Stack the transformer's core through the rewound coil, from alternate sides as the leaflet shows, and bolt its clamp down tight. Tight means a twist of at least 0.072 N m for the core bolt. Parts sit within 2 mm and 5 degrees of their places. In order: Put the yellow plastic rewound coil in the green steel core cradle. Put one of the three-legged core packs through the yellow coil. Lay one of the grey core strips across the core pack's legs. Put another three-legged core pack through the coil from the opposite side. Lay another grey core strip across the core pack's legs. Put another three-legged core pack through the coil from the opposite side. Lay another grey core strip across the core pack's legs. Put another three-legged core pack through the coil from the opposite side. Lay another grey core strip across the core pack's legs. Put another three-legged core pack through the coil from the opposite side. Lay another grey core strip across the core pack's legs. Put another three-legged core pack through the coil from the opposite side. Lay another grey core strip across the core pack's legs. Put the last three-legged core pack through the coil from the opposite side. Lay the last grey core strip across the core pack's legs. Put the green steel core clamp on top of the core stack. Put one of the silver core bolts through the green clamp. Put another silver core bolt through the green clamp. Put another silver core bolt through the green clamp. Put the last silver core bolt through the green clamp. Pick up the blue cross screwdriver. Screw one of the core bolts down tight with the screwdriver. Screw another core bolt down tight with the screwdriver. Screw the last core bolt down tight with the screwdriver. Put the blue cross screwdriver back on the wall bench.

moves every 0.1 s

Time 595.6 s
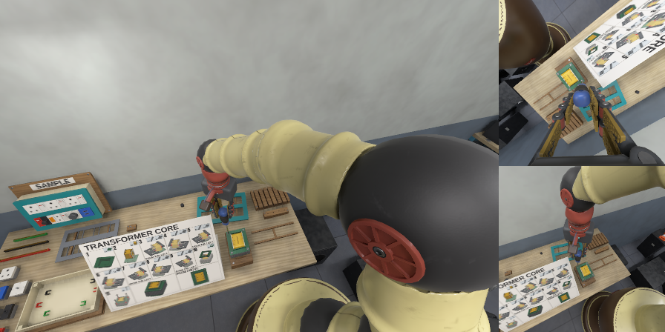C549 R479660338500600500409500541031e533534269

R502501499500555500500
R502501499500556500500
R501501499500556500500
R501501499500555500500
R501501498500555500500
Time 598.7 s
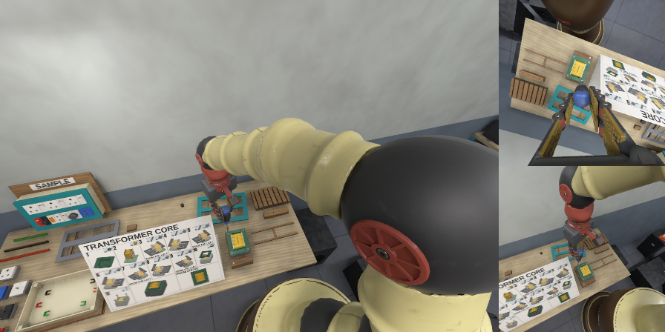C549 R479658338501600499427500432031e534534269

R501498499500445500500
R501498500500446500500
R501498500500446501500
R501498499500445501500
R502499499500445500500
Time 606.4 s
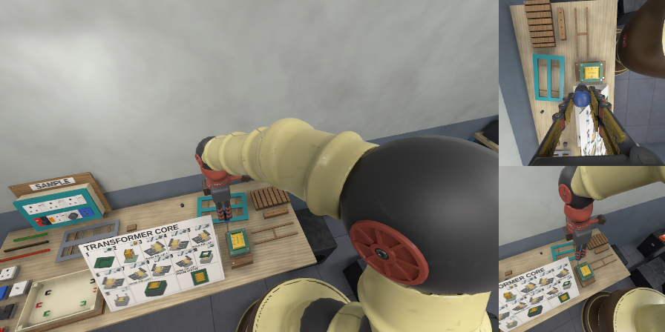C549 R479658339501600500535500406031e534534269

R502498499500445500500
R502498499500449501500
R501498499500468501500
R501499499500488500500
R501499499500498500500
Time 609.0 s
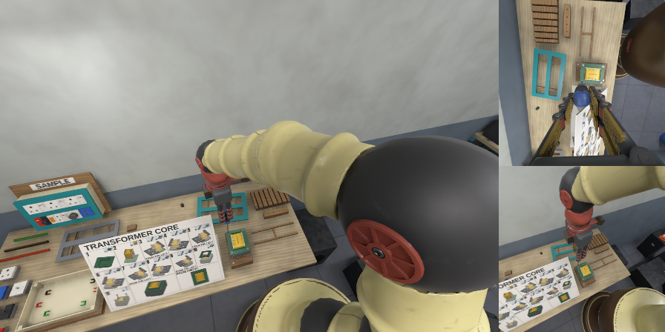C549 R479660339501600501526500403031e533534269

R501501499499555501500
R501501499500555500500
R501501498500555500500
R502501499500555501500
R502501499500556501500
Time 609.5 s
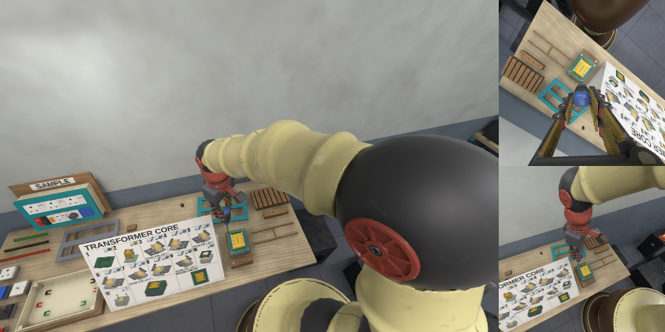C549 R479660338501600500435500424031e533534270

R502501499500556501500
R502501498500555500500
R502501498500555500500
R502501498500555500500
R502501499500555500500
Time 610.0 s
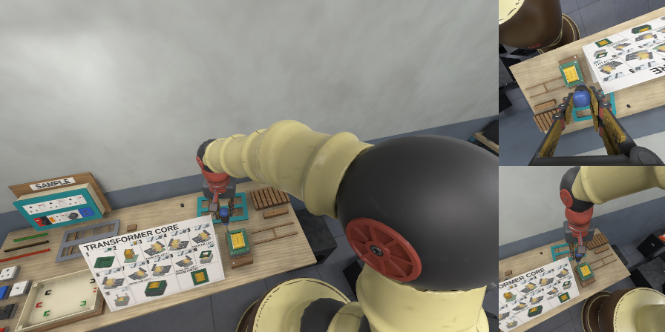C549 R479660338500600500401500513031e533534269

R501502499500555500500
R501502499500555500500
R501502499500555500500
R502501499500556500500
R502501499500556500500
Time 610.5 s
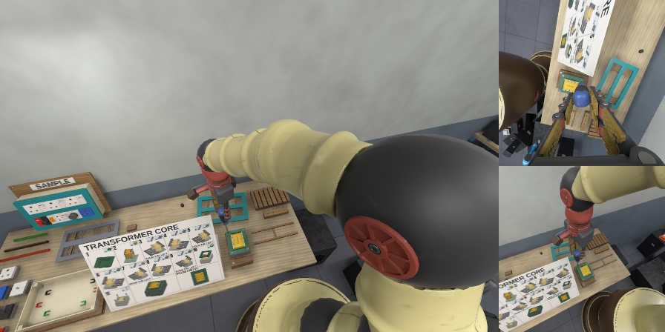C549 R479660339500600500456500590031e533534270

R502501498500555500500
R502501498500555500500
R502501498500555500500
R502501499500552500500
R502501499500533500500
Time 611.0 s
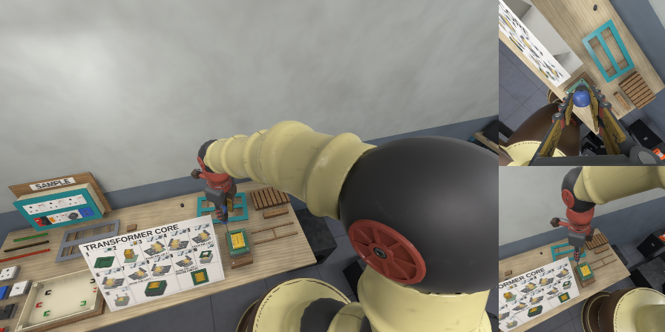C549 R479660339499600500546500589031e533534269

R502501499500513500500
hold
hold
R502497499
R502493499
R502492499
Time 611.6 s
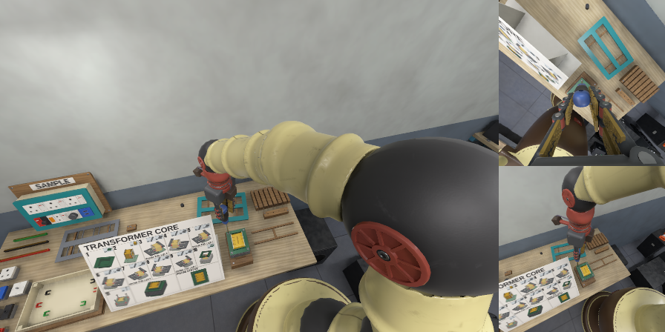C549 R479660338499600500550500587031e534534268

R502493500500497499500
R501496500500479500500
R500498500500458500500
R501499499500448500500
R501498499500446500500
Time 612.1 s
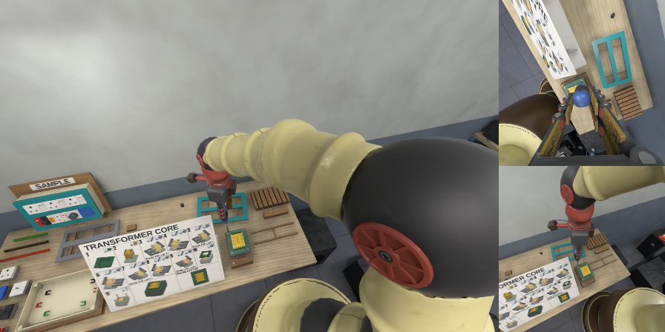C549 R479658339500600500503500600031e534534268

R502498499500446500500
R502498499500446500500
R501498499499446500500
R501498500499445500500
R501498500500445500500
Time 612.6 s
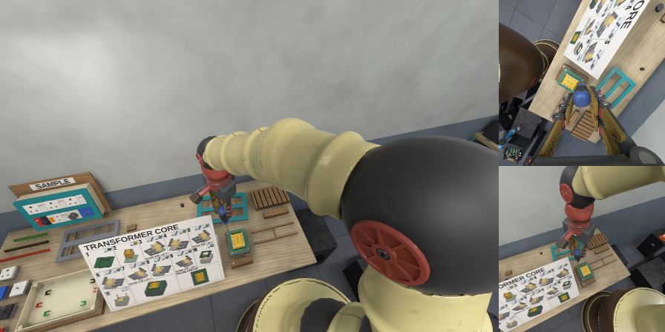C549 R479658339500600499419501558031e534534269

R501499499500446500500
R501498499500446500500
R502498499500445500500
R502498500500445501500
R502499499500446501500
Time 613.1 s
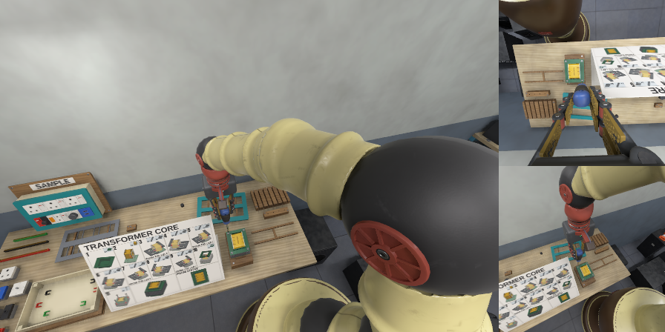C549 R479658338501600500403500474031e534534268

R501499499500446500500
R501498499500445500500
R501498499500445500500
R501498499500446500500
R501499499500446500500
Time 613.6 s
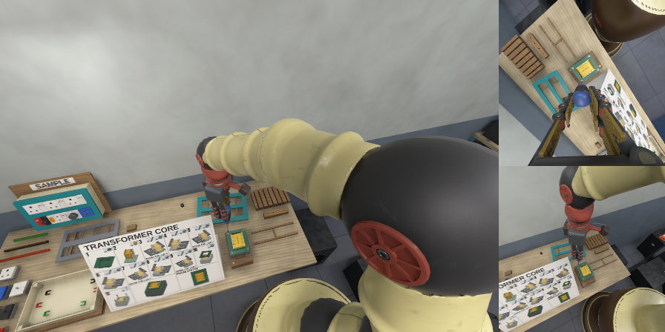C549 R479658338501600500477500403031e534534268

R501498500500445500500
R501498500500445500500
R501498499500446501500
R501498499500446501500
R502498499501449500500
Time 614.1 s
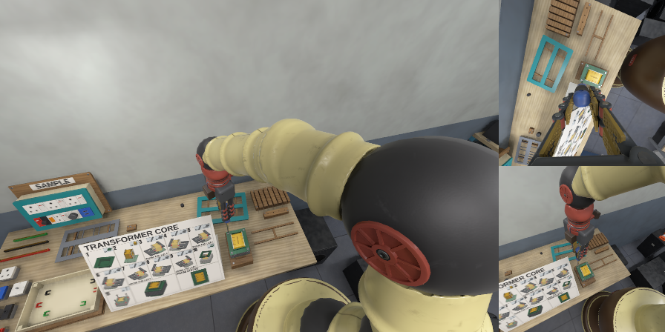C549 R479658339500600500568500427031e534534268

R502498499501467500500
R501499499500487500500
hold
hold
hold
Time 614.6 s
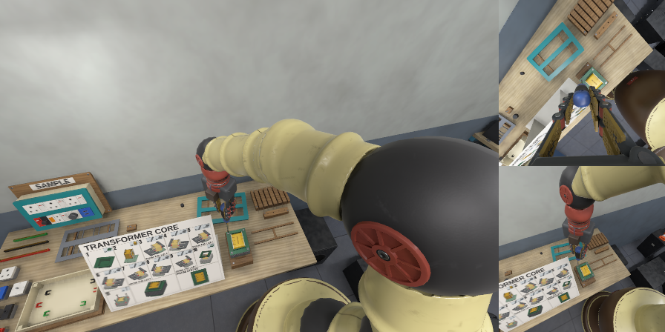C549 R479659339500600500586500450031e534534268

hold
hold
R501499499
R501501499
R501503500
R502504500
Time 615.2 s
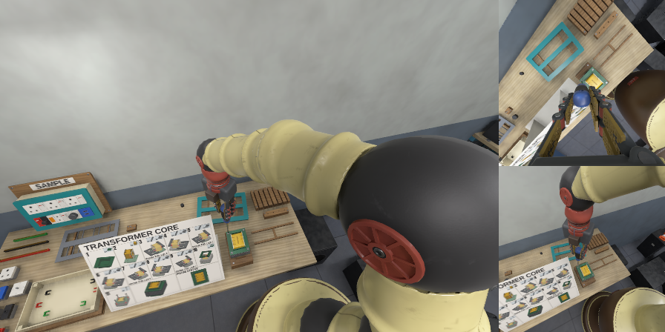C549 R479660339501600500586500450031e533534269

R502503499
R502502499
R501501499
hold
R501501499500499500500
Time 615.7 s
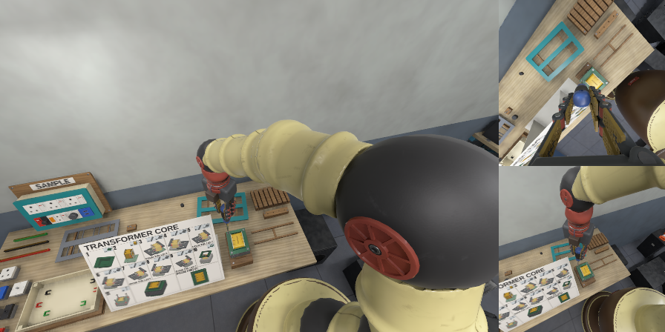C549 R479660339500600500586500450031e533534270

hold
hold
R501501498
R501501497500504500500
R501501497500522500500
R502501498500542501500
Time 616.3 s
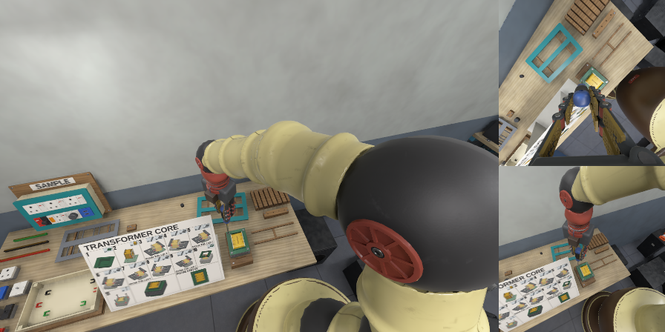C549 R479660339501600501580500440031e533534269

R502501499500553501500
R502502499499555501500
R501501499499555500500
R501501499500555500500
R501501498500555501500
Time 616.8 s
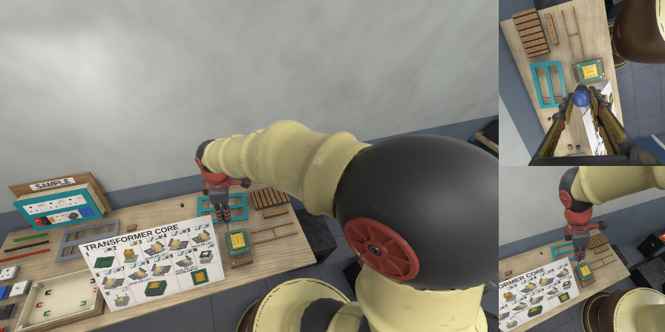C549 R479660338501600500497500400031e533534270

R502501499500555501500
R502501499500555501500
R501501499500555501500
R501501499500555500500
R501500499501556500500
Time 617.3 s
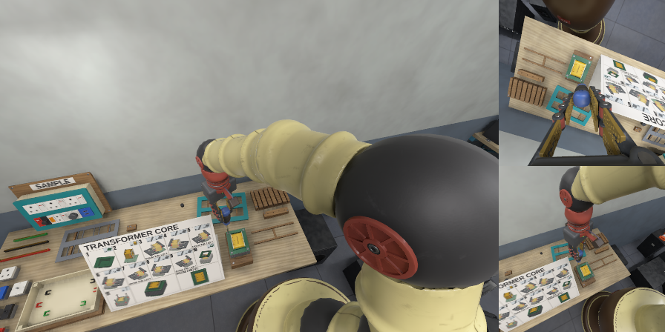C549 R479660338501600499416500446031e533534270

R502500499501556500500
R502500499501555501500
R502501499501555500500
R501501499501555500500
R501501499500555500500
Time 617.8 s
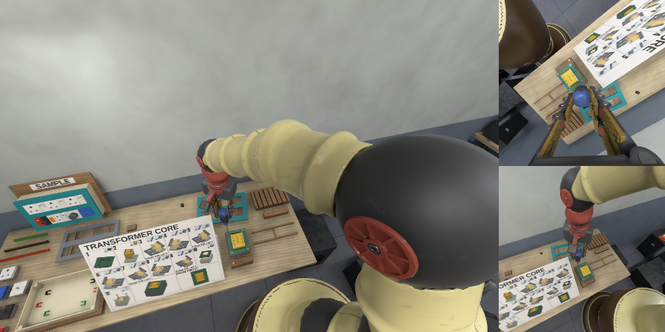C549 R479660338500600499409500541031e533534270

R501501499500555500500
R502501499501556500500
R502501498501556500500
R502501499500555500500
R502501499500555500500
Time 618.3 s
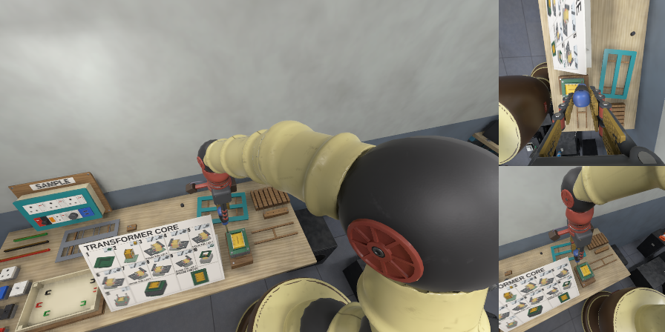C549 R479660339499600500483500599031e533534269

R502501499500555500500
R502501498500552499500
R502501498500533499500
R502501498500513499500
hold
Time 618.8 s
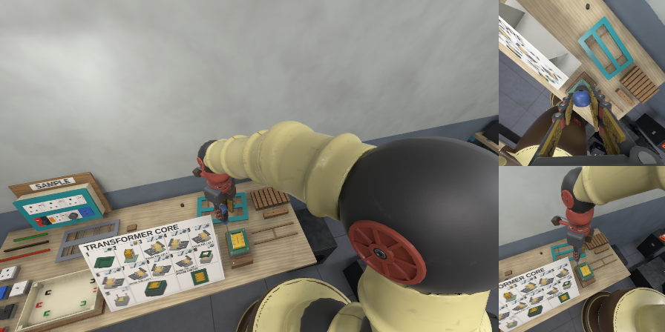C549 R479660339499600501549500587031e534534269

hold
R502497499
R502494499
R502492500
R502494500500497500500
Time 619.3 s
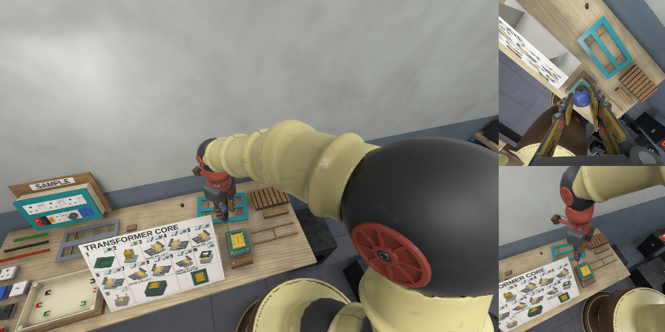C549 R479659339500600500549500587031e534534268

R502497500500479500500
R502498500500459500500
R501498500500448500500
R501498499499446501500
R501498499499445500500
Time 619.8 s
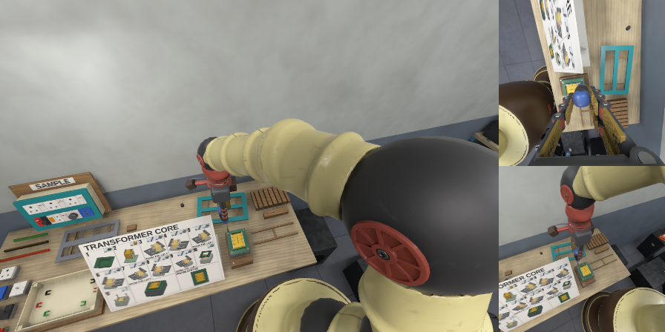C549 R479659339500600500484500599031e534534268

R501498499500445500500
R501498500500446500500
R501498499500446501500
R502498499500446501500
R502498499500445500500
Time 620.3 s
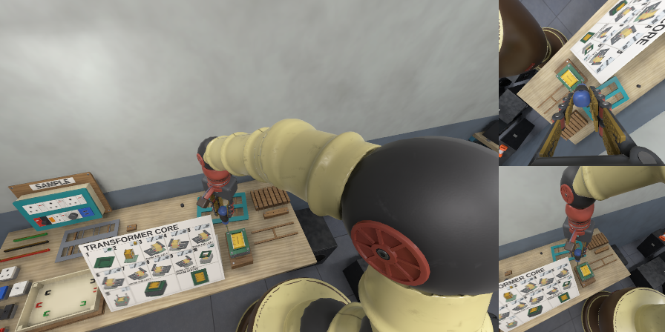C549 R479659338500600500405500532031e534534268

R502498499500445500500
R501498499500446500500
R501498499500446500500
R501499499500445500500
R501499500500445500500
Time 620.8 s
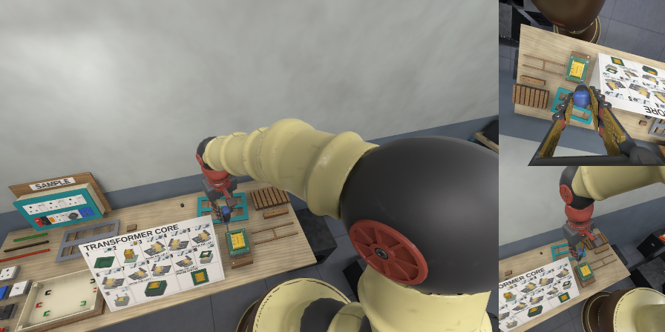C549 R479659338500600499421500439031e534534269

R501499500500446500500
R501498499500446500500
R501498499500445501500
R501498499500445501500
R502498499500446500500
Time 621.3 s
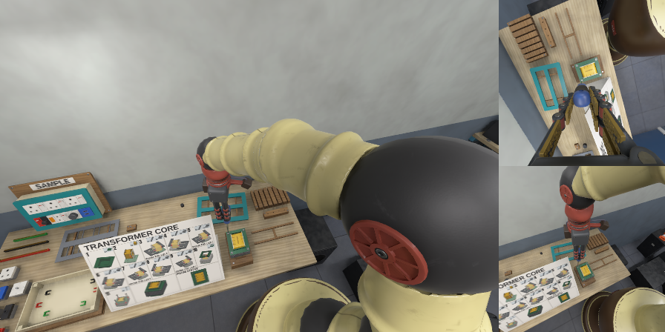C549 R479659339500600500507500400031e534534269

R501498499501446500500
R501499499501445500500
R501499499500445500500
R502499499500449500500
R502498500500468500500
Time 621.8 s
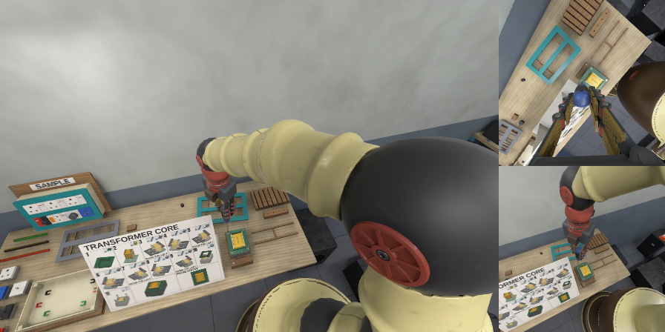C549 R479659339500600500584500446031e534534268

R502498499500487500500
hold
R501498499
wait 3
R501499500
hold
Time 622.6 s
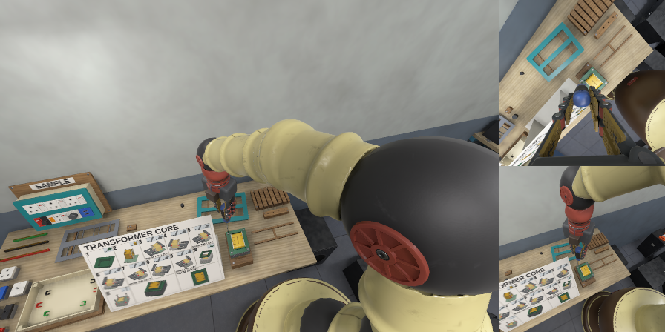C549 R479659339501600500587500450031e534534269

hold
R501498499
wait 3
R501500499
R501502499
R501503499
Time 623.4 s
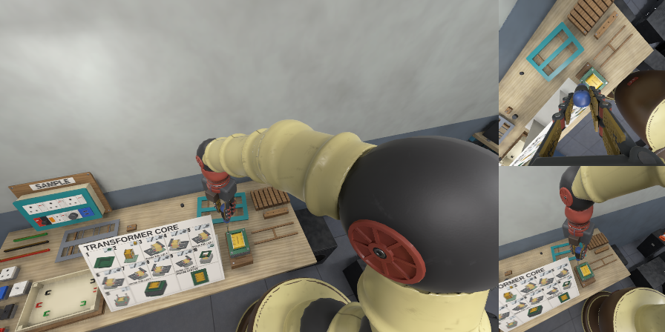C549 R479660339501600500587500450031e533534269

R501503499
R501502499
hold
hold
R502502499
R502502498500503500500
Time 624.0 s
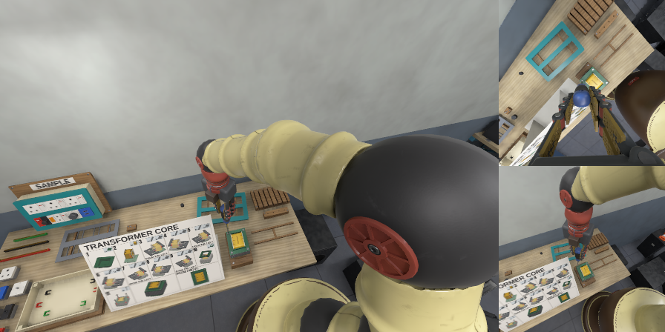C549 R479660339501600500587500450031e533534270

R502502498500522500500
R501502499500542500500
R502502499500552500500
R502502499500554500500
R502502498500555501500
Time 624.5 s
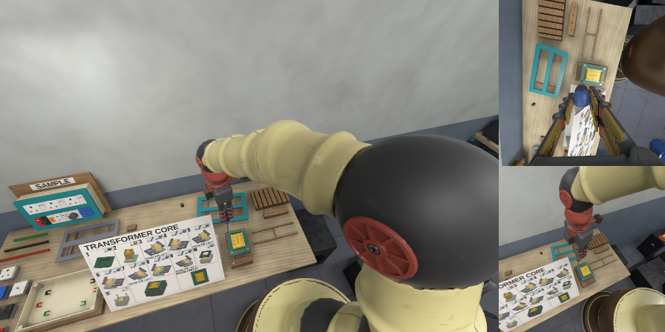C549 R479660339501600500536500407031e533534270

R502502498500556500500
R501502499500556500500
R501502499500555500500
R501502499500555500500
R502502499501555501500
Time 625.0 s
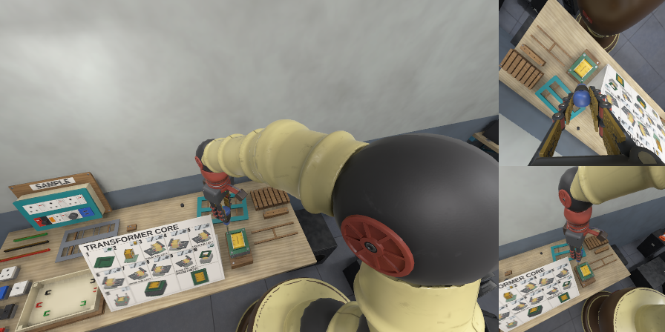C549 R479661339501600499442500418031e532534270

R502502499501555501500
R502502499501552501500
R501502499500534500500
hold
hold
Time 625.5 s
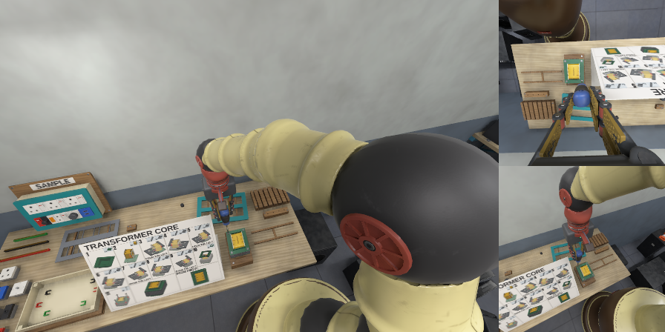C549 R479661339501600499404500474031e532534270

hold
R502502498501522501500
R501502499501544500500
R501502499501554500500
R501502499500555500500
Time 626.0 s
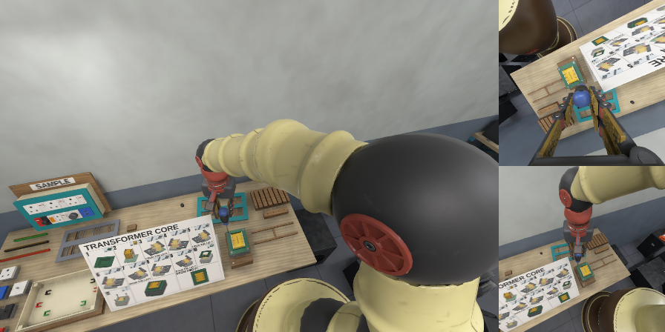C549 R478661339501600499401501513031e532534271

R502502499501555501500
R502501499501555501500
R502501499501556500500
R501501499501556500500
R501502499501555500500
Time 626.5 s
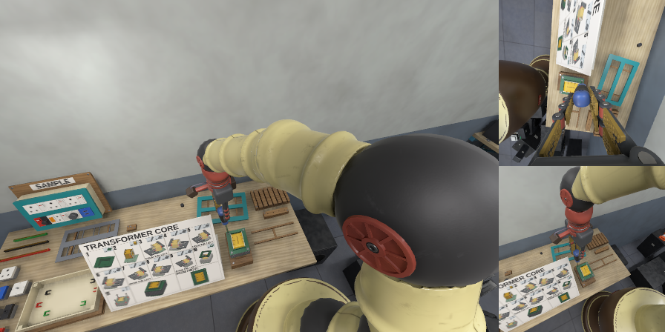C549 R479661339500600500465500594031e533534270

R501502499501555500500
R502502500500555500500
R502502499500552500500
R502502499501534500500
hold
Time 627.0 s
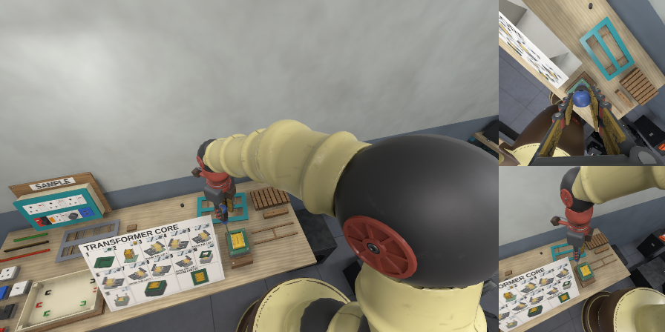C549 R479661339500600500548500588031e533534270

hold
hold
R502498499
R502495499
R502493500
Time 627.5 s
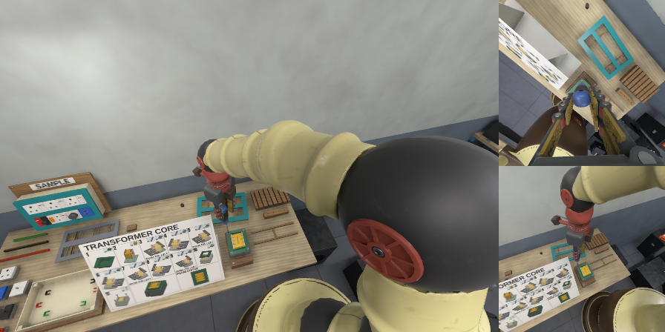C549 R479660339500600500550500587031e533534269

R501493500500497500500
R501496500500479500500
R501498499500458500500
R501498499500447500500
R502498499500446500500
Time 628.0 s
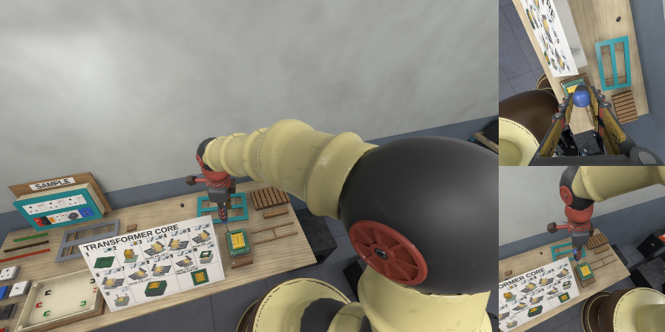C549 R479659339500600500493500600031e534534269

R502498499500446500500
R502498499499446500500
R501498499499446500500
R501498500500446500500
R501499500500446501500
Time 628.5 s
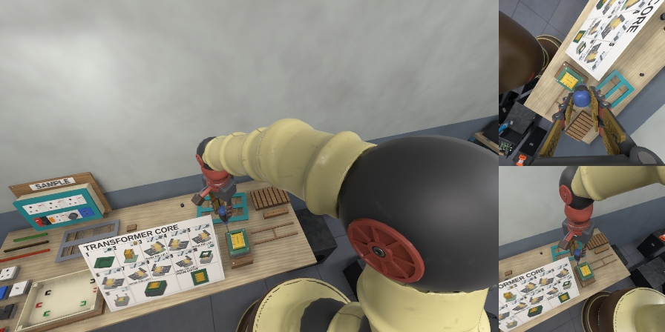C549 R479659339500600500414500550031e533534269

R501498499500445500500
R501498499500445500500
R501498499500445500500
R502498499500446500500
R502498499500446500500
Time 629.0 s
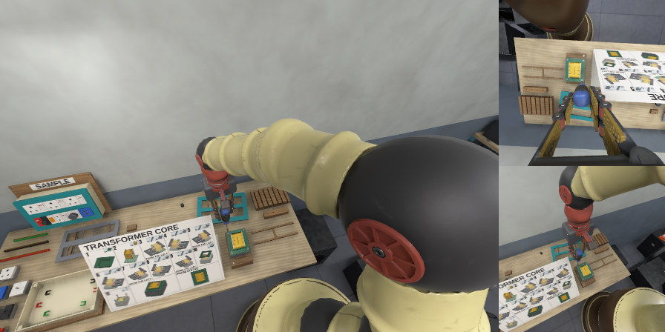C549 R479659339500600500410500456031e533534269

R501498499500446500500
R501499499500445500500
R501499500500445500500
R502498500500445500500
R502498500500446500500
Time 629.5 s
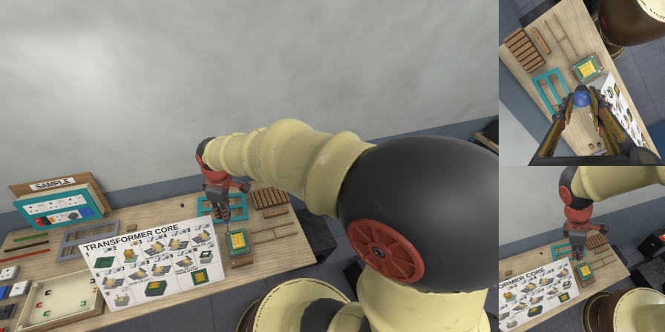C549 R479659339501600500477500403031e533534269

R501498499500446500500
R501498499500446500500
R501498499500445500500
R502498499500445501500
R502498499500449501500
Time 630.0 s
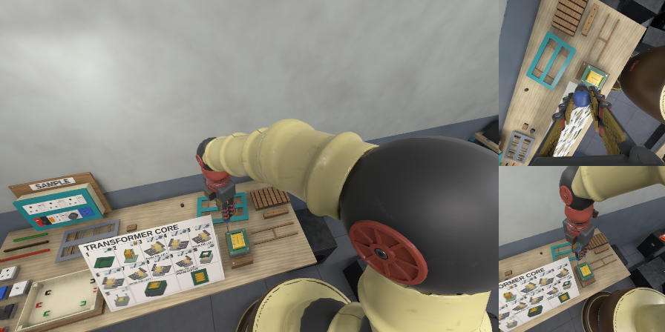C549 R479659339500600500575500434031e534534269

R501498499500468500500
R501498499500487500500
hold
hold
R502499499
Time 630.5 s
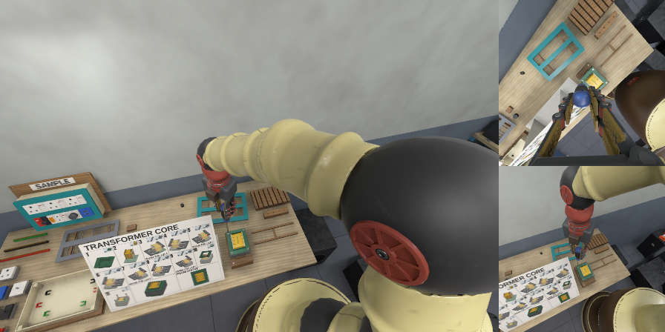C549 R479659339500600500587500450031e534534269

R502500499
R502502499
R501503499
R501504499
R501503499
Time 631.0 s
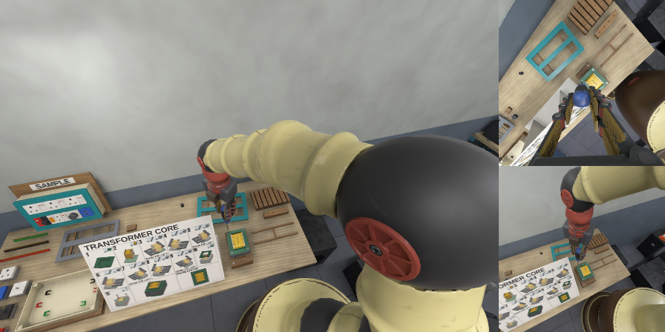C549 R479661339500600500586500450031e533534269

hold
hold
R501502498
R500502498500503500500
R501502498500521500500
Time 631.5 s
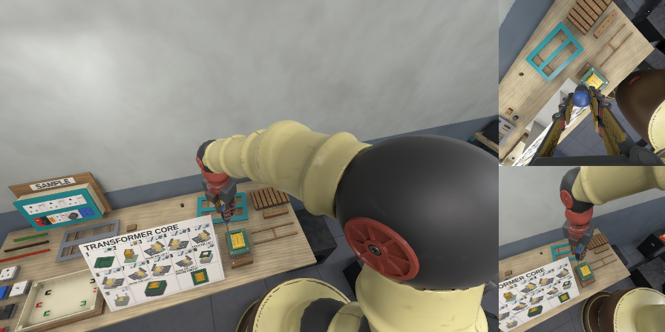C549 R479661339501600500584500446031e533534270

R501502498500542500500
R501502498500553501500
R501502498500555501500
R501502499500555501500
R501502499500555501500
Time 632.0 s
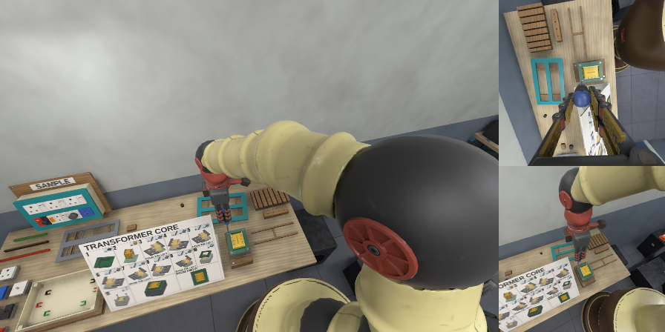C549 R479661339501600500507500400031e532534270

R502502499500555501500
R502502499500551501500
R502502499500533501500
R501502499500514501500
hold
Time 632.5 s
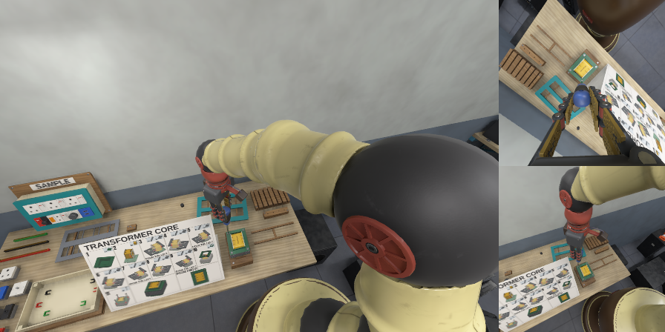C549 R479661339501600500450500413031e532534270

hold
R501502498500522501500
R501502498500544501500
R501502499500554501500
R502502499500551501500
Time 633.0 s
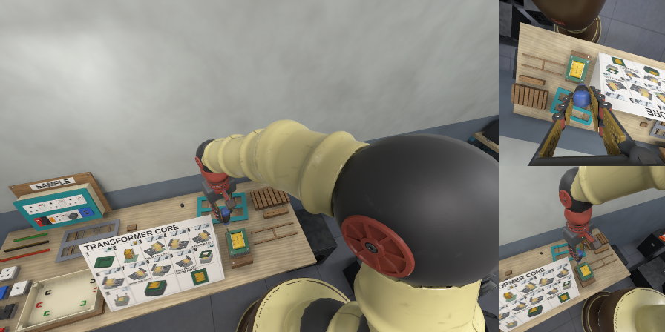C549 R479661339501600499411500454031e532534270

R502502499500534501500
hold
hold
hold
R501502499500521500500
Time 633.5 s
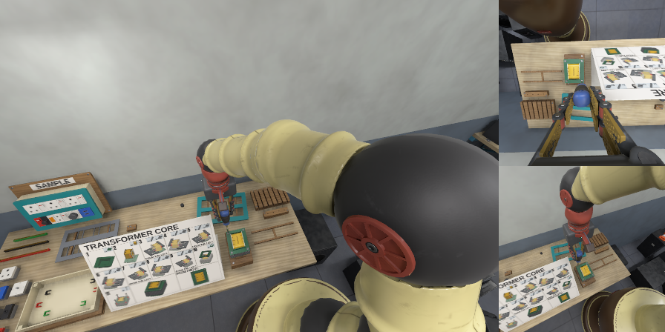C549 R479661339500600499403500475031e532534270

R501503499500537500500
R501503499501530500500
R502503499501513501500
hold
hold
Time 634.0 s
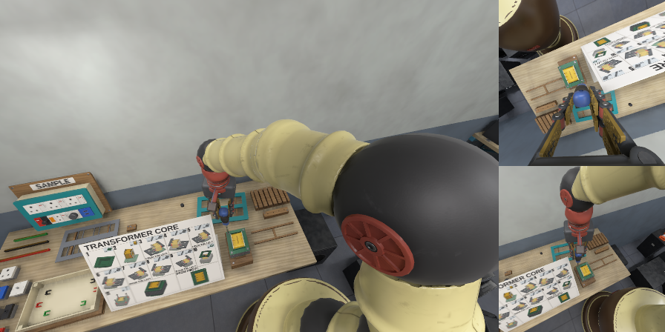C549 R479661339500600499400500507031e532534270

R501503499500500500500
R501502499500498500500
R501502499501498500500
R501501498
R502500498
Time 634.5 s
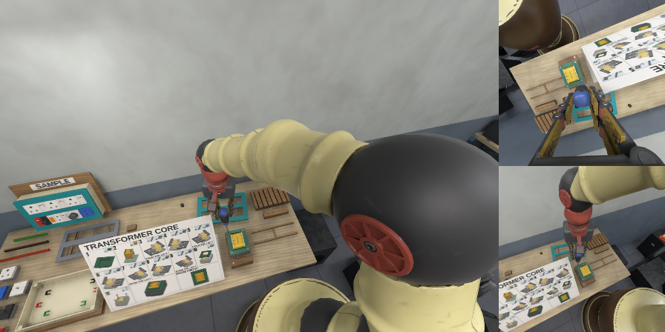C549 R479661339501600500400501505031e532534270

R502498499
R502497499
R501495499
R501495499
hold
